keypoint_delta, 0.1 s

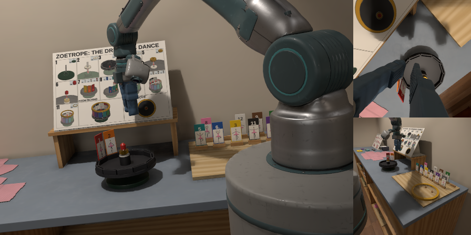R -173 271 1275, 0 100 0, 45 0 -89, 15. Base. Camera 1213, -3 23 97, 99 11 0

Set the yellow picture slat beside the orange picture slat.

R563508518504500505502500494 B500500500
